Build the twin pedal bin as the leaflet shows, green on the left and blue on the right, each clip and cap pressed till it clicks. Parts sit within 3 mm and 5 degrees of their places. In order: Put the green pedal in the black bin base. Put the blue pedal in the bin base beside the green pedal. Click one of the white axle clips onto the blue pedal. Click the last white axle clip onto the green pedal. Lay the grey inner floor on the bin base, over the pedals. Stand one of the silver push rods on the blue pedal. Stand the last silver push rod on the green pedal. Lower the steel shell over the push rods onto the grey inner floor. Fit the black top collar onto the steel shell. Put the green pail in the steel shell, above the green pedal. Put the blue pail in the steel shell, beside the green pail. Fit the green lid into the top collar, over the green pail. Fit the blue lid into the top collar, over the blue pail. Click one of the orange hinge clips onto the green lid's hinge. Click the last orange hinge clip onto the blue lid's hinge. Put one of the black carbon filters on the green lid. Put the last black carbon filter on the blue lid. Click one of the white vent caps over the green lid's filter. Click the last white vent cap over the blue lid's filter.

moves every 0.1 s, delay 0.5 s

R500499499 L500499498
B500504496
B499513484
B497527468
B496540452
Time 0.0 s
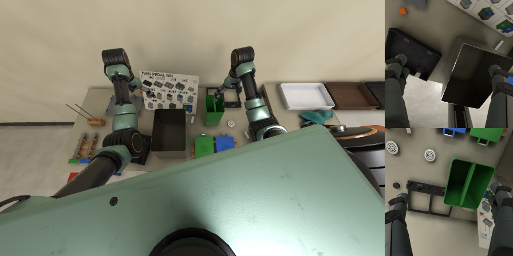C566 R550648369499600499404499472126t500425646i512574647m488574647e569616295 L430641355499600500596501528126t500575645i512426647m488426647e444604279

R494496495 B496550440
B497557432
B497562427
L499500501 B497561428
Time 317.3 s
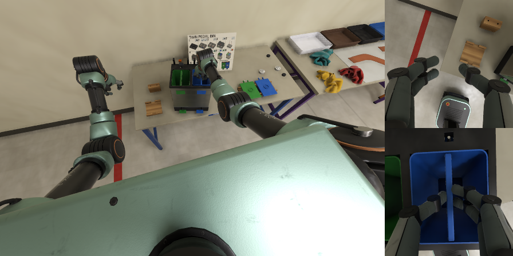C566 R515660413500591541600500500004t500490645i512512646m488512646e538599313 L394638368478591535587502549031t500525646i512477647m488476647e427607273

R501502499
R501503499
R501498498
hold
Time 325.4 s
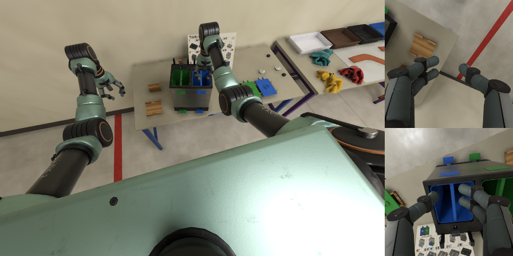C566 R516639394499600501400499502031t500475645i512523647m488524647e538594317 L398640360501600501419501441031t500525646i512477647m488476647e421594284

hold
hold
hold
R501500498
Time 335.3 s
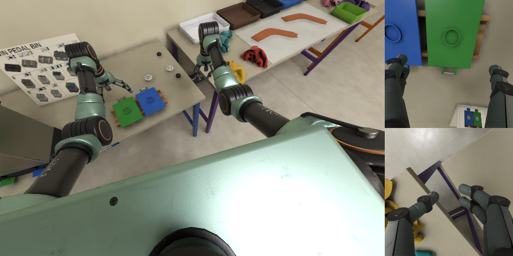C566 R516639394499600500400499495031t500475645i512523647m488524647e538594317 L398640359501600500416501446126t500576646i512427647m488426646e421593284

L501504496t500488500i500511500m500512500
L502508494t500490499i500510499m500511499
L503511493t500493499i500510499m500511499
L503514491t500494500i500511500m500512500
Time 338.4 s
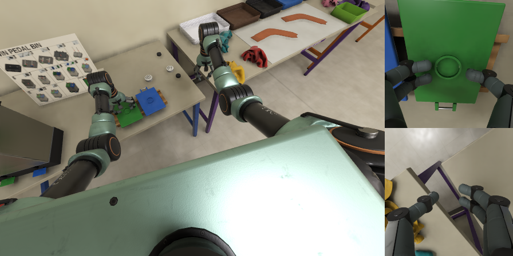C566 R516639394499600500400499495031t500475645i512523647m488524647e538594317 L402665351501600500415501447048t500533629i512468630m488468631e424605275

L500501499
hold
hold
Li500500501
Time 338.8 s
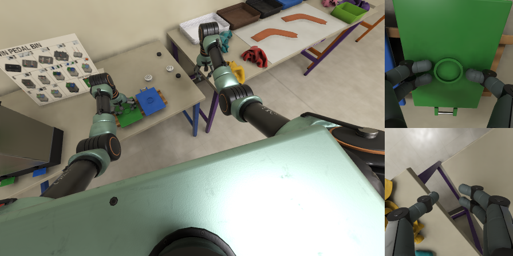C566 R516639394499600500400499495031t500475645i512523647m488524647e538594317 L402667351501600500415501447048t500533629i512468630m488468631e424605275

hold
Lm500500501
hold
hold
hold
Lm500499501
Li500499501
hold
hold
hold
L500501498501500500500
L500501498501500499500m500499501
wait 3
L500500499
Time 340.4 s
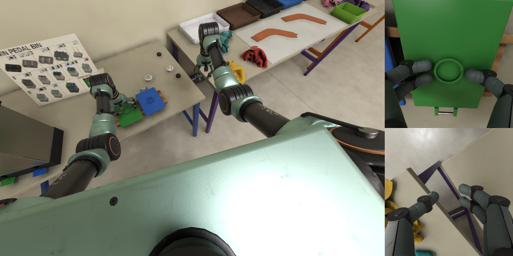C566 R516639394499600500400499495031t500475645i512523647m488524647e538594317 L402667352501600500415501447048t500533629i512468631m488468631e424605276

hold
Lt500500501
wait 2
Lt500496500i500505500m500505500
hold
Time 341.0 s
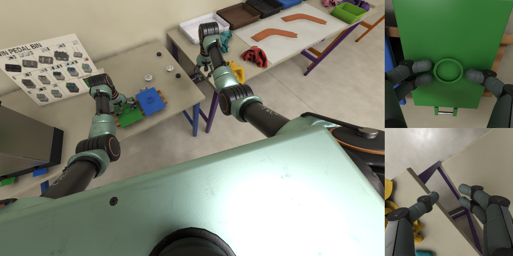C566 R516639394499600500400499495031t500475645i512523647m488524647e538594317 L402667352502600501415502447048t500533630i512468631m488468631e424605275

L501500498
Lt500494500i500506500m500506500
Lm500506500
L501500499t500498500i500505500m500502500
Lt500500499i500501499m500501499
Lt500498498i500502498m500503498
hold
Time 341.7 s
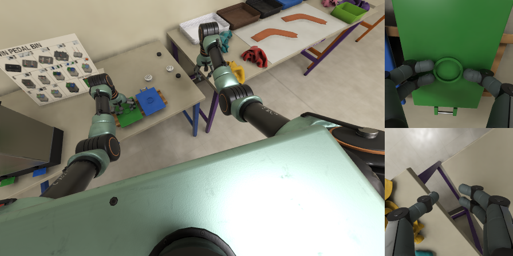C566 R516639394499600500400499495031t500475645i512523647m488524647e538594317 L402667351502600501415502447040t500529629i512472631m488472631e424606275

Lt500496499i500503499
hold
hold
L500498499
L501497499
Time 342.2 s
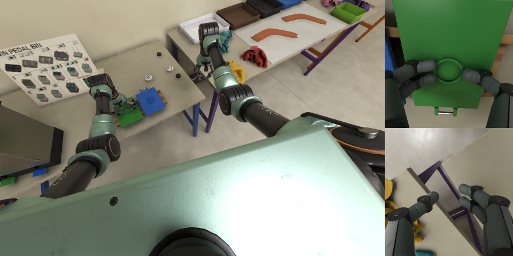C566 R516639394499600500400499495031t500475645i512523647m488524647e538594317 L402667351502600501415502447036t500528629i512474631m488474631e424605275

L501495499
L501495499
L501495499
Lt500496499i500504499m500504499
hold
L500498499t500494498i500505499m500505499
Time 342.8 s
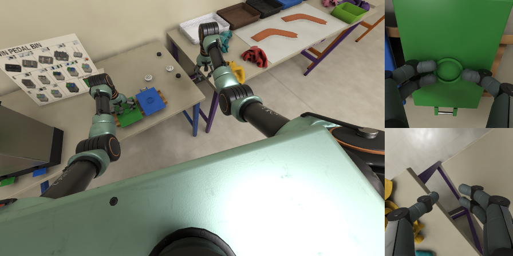C566 R516639394499600500400499495031t500475645i512523647m488524647e538594317 L402667351502600501415502447036t500527629i512474630m488474630e424605275

Lt500493497
Li500505498m500506498
Li500506498
hold
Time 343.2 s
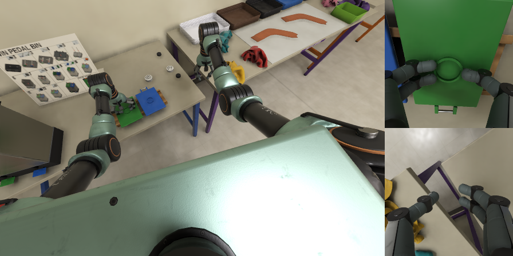C566 R516639394499600500400499495031t500475645i512523647m488524647e538594317 L402666351502600501415502447035t500527629i512475631m488475630e424606274

hold
Lt500491496i500507497m500507497
Li500508497m500508497
L500497499
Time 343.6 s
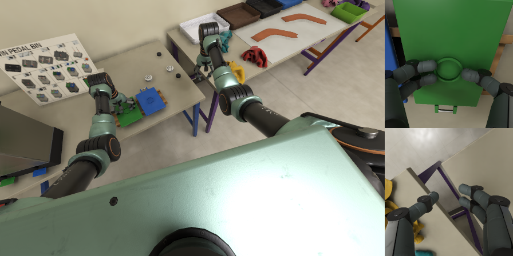C566 R516639394499600500400499495031t500475645i512523647m488524647e538594317 L402666351502600501415502447035t500527630i512475631m488475631e424606275

L500495499t500490496
L500493499
L501493498
L501495498
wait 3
L500498499
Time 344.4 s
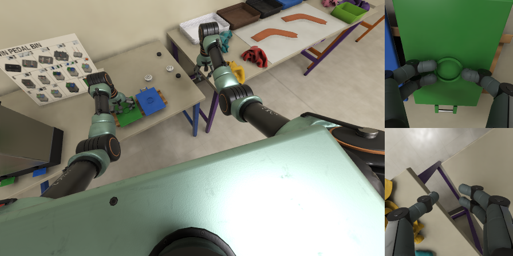C566 R516639394499600500400499495031t500475645i512523647m488524647e538594317 L402664351502600501415502447035t500527630i512475631m488475631e424605275

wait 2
Rt500497501i500503501m500502501
Rt500485504i500515503m500514503
Rt500467504i500532503m500530503
Rt500460500i500538500m500542499
Rt500465496i500535497
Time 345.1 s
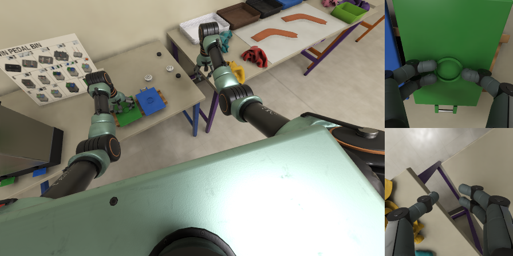C566 R516639394499600500400499495031t500475645i512523647m488524647e538594317 L402664351502600501415502447035t500527630i512475631m488475631e424606274

Rt500481496i500522496m500521496
Rt500491497m500510498
hold
hold
R500499498t500508500i500492500m500491500 L501496499
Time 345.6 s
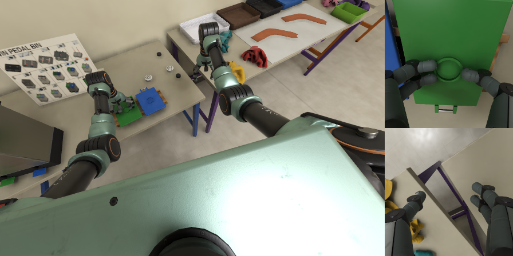C566 R516639394499600500400499495102t500439649i512558650m488559650e538594317 L402664351502600501415502447035t500527630i512475631m488475631e424606274

R499499498t500513500i500488500m500488500 L500493499
R498499497t500512500i500489500m500490500 L500488499
R497499497t500508499i500490499m500490499 L500485499
R497498496500499500500t500506499i500490499m500490499 L501483500
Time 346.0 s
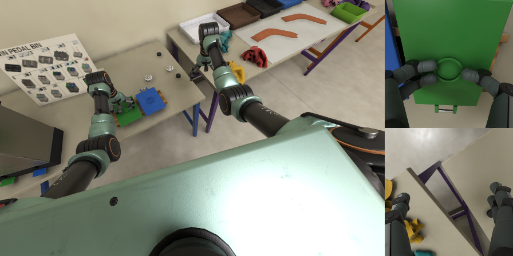C566 R516639394499600500400499495126t500426646i512573647m488573647e538594317 L402664351502600501415502447035t500527630i512475631m488475631e424606274

R497498497t500505500i500489500m500490500 L502483501
R498498497t500506500i500488500m500488500 L504483502500501500500
R498499497t500507500i500488495m500488496 L506484503
R498499497t500508500i500488491m500488492 L507485505500502500500
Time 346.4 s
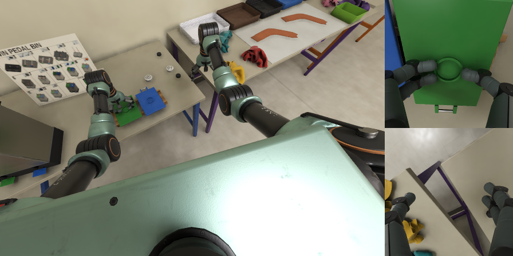C566 R516639393499600500400499495106t500438646i512561647m488561647e538594317 L402661351502600501415502447035t500527630i512475631m488475631e424605275

R497499497500499500500t500508500i500488485m500487485 L508486506
R497498497t500509496i500496493m500496493 L509487506500502501500
R497499496t500509492i500496493m500497493 L509487506
R498499496t500509489m500499496 L508486506501502500500
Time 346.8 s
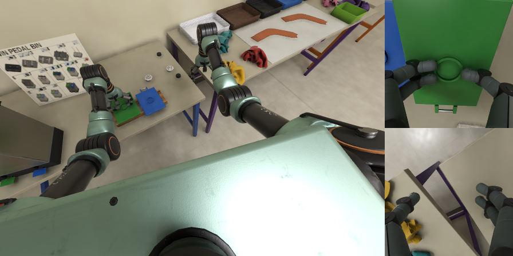C566 R514639393499600500400499494085t500445645i512547647m488547647e537595316 L403654352502600501415502448035t500527630i512475631m488475631e425604276

R498499496t500505493 L508486506
R497499497500499500500t500503495 L509487507501502501500
R497499497t500503496 L509487507
R497499497t500503498m500499500 L509486507500502501500
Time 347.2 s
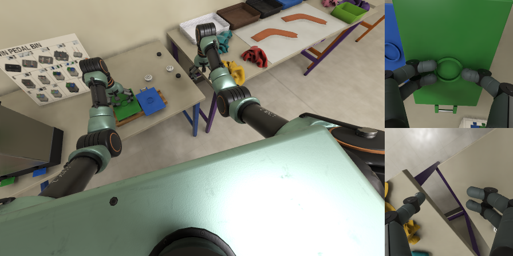C566 R513639392499600500400499494061t500456643i512534634m488534635e536595316 L406649355501600501414502450035t500527630i512475631m488475631e427602279

R498498497t500502501i500498499m500497499 L508487505
R498498497t500501498i500501500m500499500 L508489504500501500500
R498498498m500501500 L506491504501501500500
R498499498i500501501 L505493502
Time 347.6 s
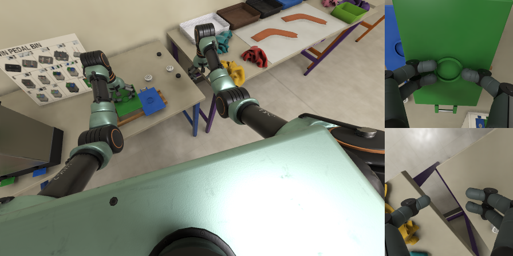C566 R512639391499600500400499493051t500464634i512532631m488532631e535595315 L409645358501600502413502452035t500527630i512475631m488475631e428600281

L503495501
L502496500
hold
Lt500490495m500508498
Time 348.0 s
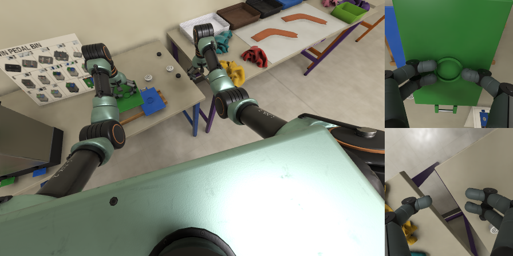C566 R511639390499600500400499493047t500466632i512531630m488531630e535595315 L412640361500600502412501453035t500527630i512475631m488475631e430597284

hold
B500500501
B500500508
B500500522
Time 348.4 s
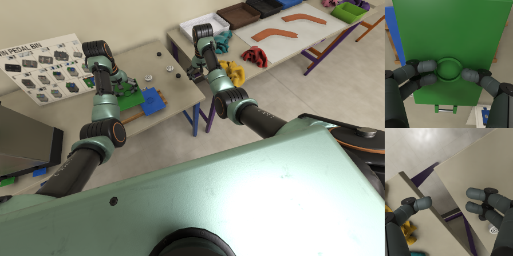C566 R510639390499600500400499493048t500467630i512532631m488532630e534595315 L414639362500600502411501454035t500527630i512475631m488475631e431596285

B500500538
B500500553
B500500563
B500500570
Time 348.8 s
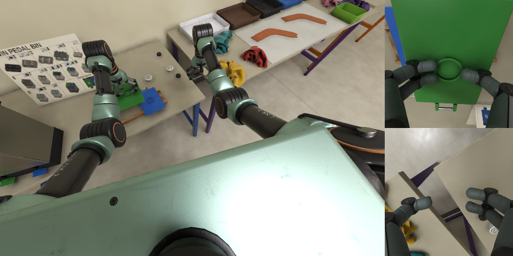C566 R510639390499600500400499493048t500467630i512532631m488532630e534595315 L414638362500600502411501454035t500527630i512475631m488475632e431596285

B500500574
B500500573
B500500567
B500500559
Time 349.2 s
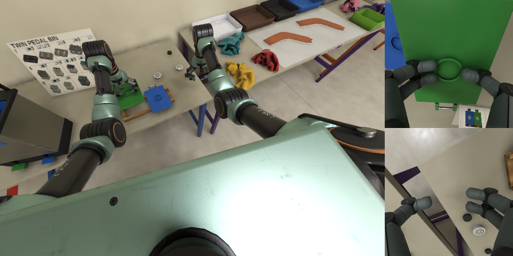C566 R510639390499600499400499493048t500467630i512532631m488532630e534595315 L413638362500600502411501454035t500527630i512475631m488475632e431596284

B500500548
B500500534
B500500518
hold
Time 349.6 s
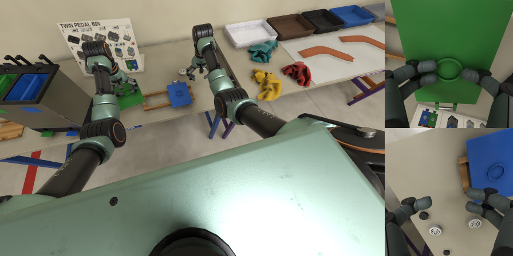C566 R510639390499600499400499493048t500467630i512532631m488532630e534595315 L414639362501600502411502454035t500527630i512475631m488475632e431596284

hold
hold
hold
hold
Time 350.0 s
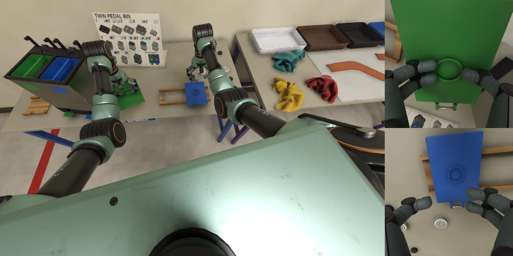C566 R510639390499600500400499493048t500467630i512532631m488532630e534595315 L414639362501600502411502454035t500527630i512475631m488475632e431596284

Rt500499500i500501500m500501501
Rt500488506i500513507m500513507
Rt500464509i500538511m500537511
Rt500443500i500553503m500553503
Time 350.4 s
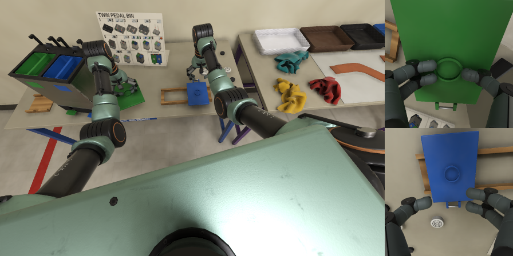C566 R510639390499600499400499493048t500467630i512532631m488532630e534595315 L414638362500600502411501454035t500527630i512475631m488475632e431596284

Rt500449491i500553490m500553491 Lt500490494i500507498m500508496
Rt500468489i500532489m500532489
Rt500485491
Rt500493495i500507495m500507495
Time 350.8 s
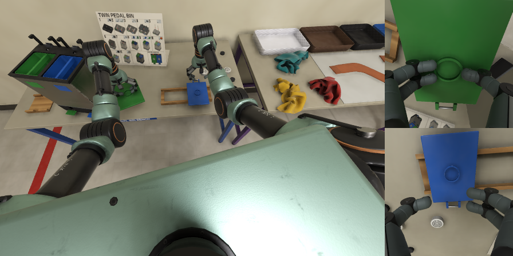C566 R510639390499600500400499493054t500464631i512535633m488536633e534595315 L414639362500600502411502454035t500527630i512475631m488475632e431596285

Ri500504497
Rt500505505i500493504m500493504
R500501498t500512510i500487508m500487508 L501501498
R500504498t500512510i500487508m500487508 L501504498
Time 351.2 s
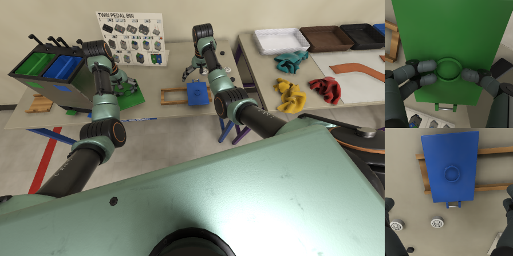C566 R510639390499600500400499493126t500403629i512598632m488597632e534595315 L414638362500600502411502454035t500526629i512474632m488474632e431596285

R499508497t500513510i500489508m500489508 L500508498
R498511497500499500500t500510508i500495504m500495504 L500510498
R498513497t500505504i500495504m500495504 L500512497
R498512497t500504502i500496502m500496502 L501512498
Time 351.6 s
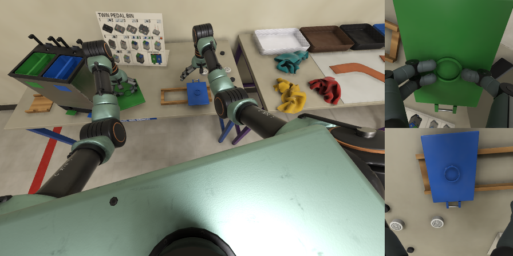C566 R510639390499600500400499493126t500399627i512599631m488599631e534595315 L414638362500600502411502454035t500526629i512474632m488474632e431596285

R498512497 L501513498
R498513497t500501500i500498501 L501512498
R499513497500499500500 L501512497
R498513497 L500512497
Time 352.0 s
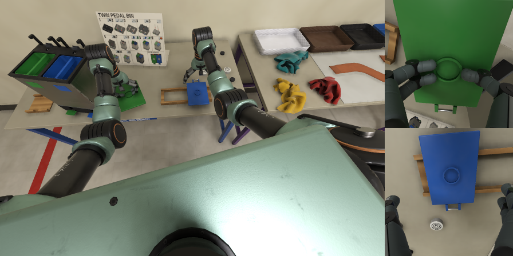C566 R509643390499600499400499492126t500416641i512585640m488585641e534597314 L414642362500600502411502454035t500526629i512474632m488474632e431597284

R498513497 L500512498
R498513498 L501513498
R499513498 L501513498t500491496i500508497m500509496
R499512499 L501512498
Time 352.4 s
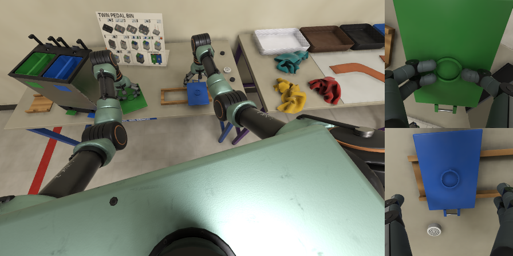C566 R509648389499600499400499492126t500418642i512581642m488581642e534597313 L414648361500600502411501454035t500526629i512474632m488474632e431598283

R501511498 L500509498
R501508498 L500506498
R501506498 L500505498
R500503499 L500503498
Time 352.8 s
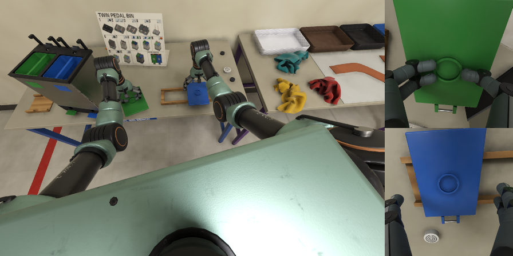C566 R508654389499600499400499491126t500418641i512581643m488581642e534598312 L414653361501600502411502454035t500526629i512474632m488474632e431599282

hold
hold
L501498499
hold
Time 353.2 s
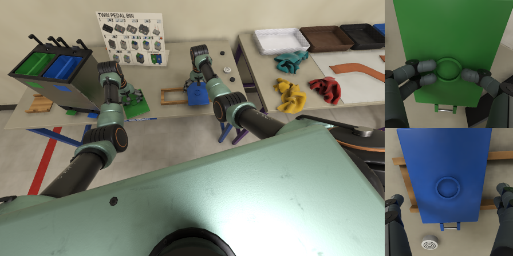C566 R508660388499600499400499491126t500418641i512581643m488581642e534598312 L414659361500600502411502454035t500526629i512474632m488474632e431600281

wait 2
R501500498
R501501498
R502503498501499500500
R502505498
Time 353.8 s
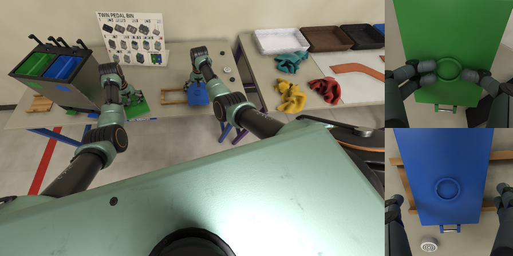C566 R508661389499600499400499491126t500418641i512581643m488581642e533598312 L414660360500600502411501454035t500526629i512474632m488474632e431600281

R502506498
R502506498
R502505498
R501504498
R501502498
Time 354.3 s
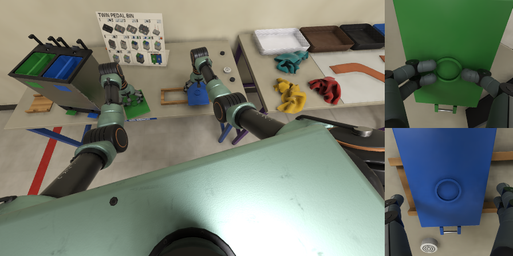C566 R508662388499600500400499490126t500418641i512581643m488581642e534598312 L414659361500600502411502454035t500526629i512474632m488474632e431600281

R500501498
hold
hold
hold
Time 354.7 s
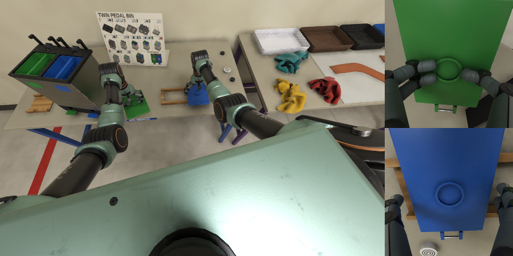C566 R509665388499600500400499490126t500418641i512581643m488581642e534599312 L414659361500600502411502454035t500526629i512474632m488474632e431600281

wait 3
Lt500492497i500509496m500510495
hold
hold
Rt500507504i500492504m500493504
Rt500511504i500488504m500489504
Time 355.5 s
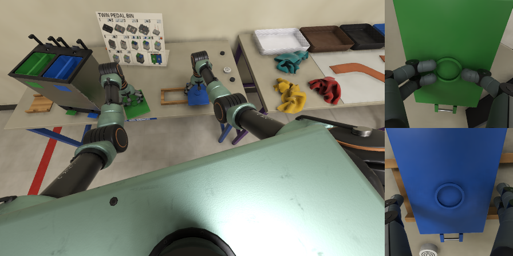C566 R508666388499600500400499490126t500418641i512581643m488581642e534599312 L414659361500600502411502454035t500526629i512474632m488474632e431600281

Ri500488503m500489503
Rt500507501i500496501m500492501
Rt500496499i500497501m500497501
Rt500504502i500491503m500492503
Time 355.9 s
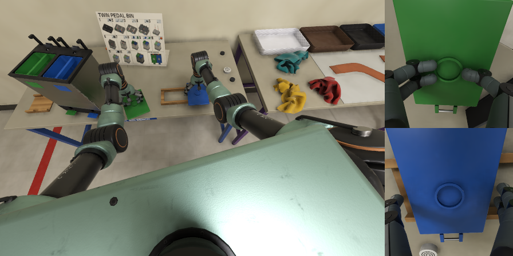C566 R508666388499600500400499490126t500418641i512581643m488581642e534599312 L414659361500600502411502454035t500527630i512475631m488475631e431600281

Rt500512505i500485505m500487505
Rt500517506m500487504
Rt500522507i500483502m500484502
R501499499t500522507
